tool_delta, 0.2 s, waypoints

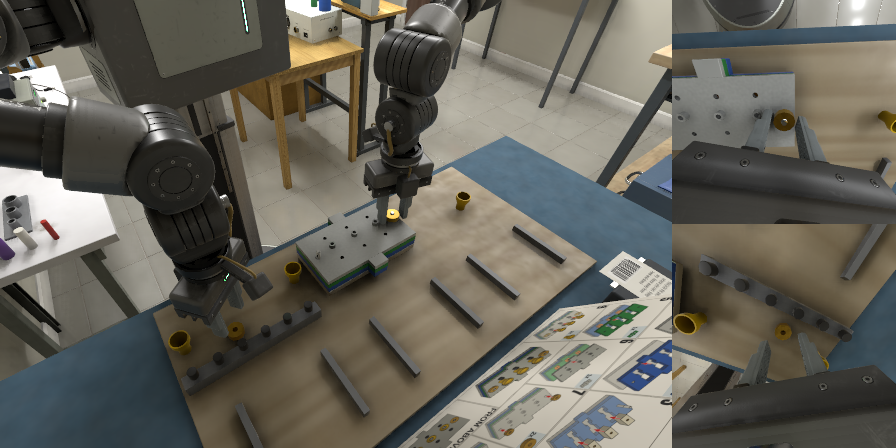R -166 486 291, 0 100 0, -28 0 -96, 40. L 107 485 510, 0 100 0, 94 0 33, 34. Camera 554, 0 71 71, 100 1 0

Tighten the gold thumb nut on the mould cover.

R500500500 L500500500500500488500
